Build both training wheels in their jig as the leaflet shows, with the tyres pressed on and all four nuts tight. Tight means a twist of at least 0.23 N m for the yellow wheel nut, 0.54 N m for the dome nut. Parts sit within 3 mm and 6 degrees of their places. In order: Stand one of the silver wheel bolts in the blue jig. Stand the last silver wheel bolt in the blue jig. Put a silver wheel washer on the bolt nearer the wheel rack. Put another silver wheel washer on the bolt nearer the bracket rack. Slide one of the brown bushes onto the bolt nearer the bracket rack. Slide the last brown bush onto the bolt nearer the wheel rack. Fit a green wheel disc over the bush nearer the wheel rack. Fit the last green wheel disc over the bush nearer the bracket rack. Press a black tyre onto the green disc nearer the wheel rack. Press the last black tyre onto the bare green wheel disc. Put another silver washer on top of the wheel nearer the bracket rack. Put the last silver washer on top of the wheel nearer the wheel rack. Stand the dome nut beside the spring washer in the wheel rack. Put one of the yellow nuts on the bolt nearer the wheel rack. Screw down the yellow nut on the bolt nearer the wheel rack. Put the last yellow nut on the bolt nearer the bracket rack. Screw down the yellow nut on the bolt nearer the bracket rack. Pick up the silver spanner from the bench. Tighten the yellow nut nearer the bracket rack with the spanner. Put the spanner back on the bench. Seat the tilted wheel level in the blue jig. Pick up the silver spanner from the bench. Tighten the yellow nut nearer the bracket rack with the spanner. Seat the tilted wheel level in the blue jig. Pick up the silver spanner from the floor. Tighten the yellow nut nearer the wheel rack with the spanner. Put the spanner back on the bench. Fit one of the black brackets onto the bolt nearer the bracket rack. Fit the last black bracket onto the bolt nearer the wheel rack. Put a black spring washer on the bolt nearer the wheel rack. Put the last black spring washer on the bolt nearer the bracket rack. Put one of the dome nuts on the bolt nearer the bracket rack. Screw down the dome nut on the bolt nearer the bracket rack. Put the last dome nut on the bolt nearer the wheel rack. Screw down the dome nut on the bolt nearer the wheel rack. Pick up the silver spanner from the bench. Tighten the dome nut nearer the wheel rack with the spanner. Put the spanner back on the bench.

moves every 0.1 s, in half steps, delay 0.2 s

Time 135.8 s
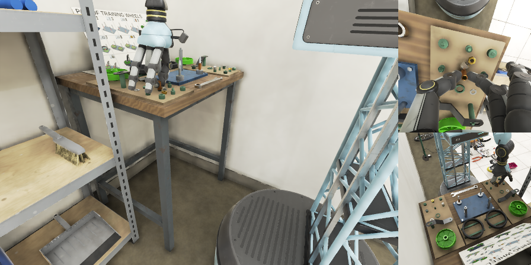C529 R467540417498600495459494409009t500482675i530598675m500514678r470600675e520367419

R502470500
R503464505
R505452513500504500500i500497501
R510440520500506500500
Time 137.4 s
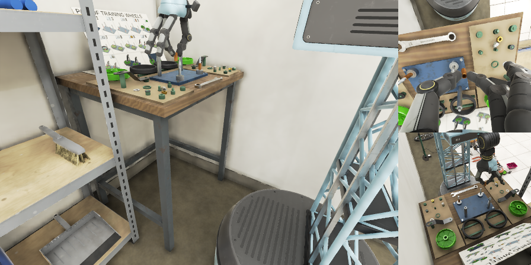C529 R481518450496600496427495432009t500482675i530595676m500514678r470600675e544355423

R508510522500504500500
R507508518500504500500
R505502507502502500500
hold
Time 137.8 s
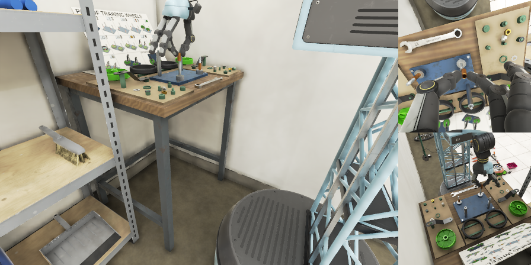C529 R482519455496600496424494436008t500482675i530595676m500514678r470600675e545356425

hold
R498496500
R500492500
R500492502
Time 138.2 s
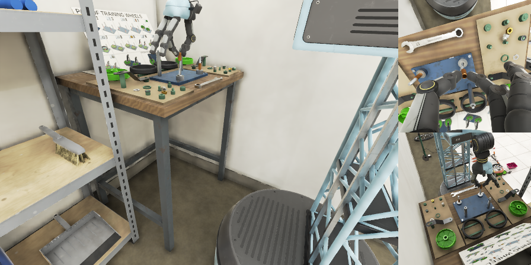C529 R483519455496600497423495436009t500482675i530595676m500514678r470600675e545356425

R501496504
R501498504
hold
hold
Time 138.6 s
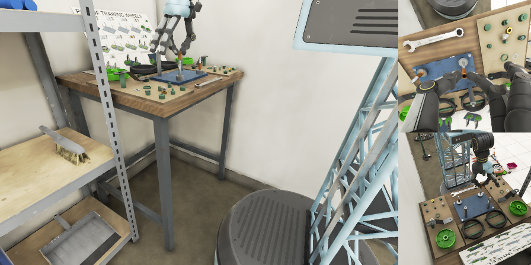C529 R483518456496600497423495436009t500482675i530595676m500514678r470600675e546355425

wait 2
R500502500
R498504498
R498506498
R500504500
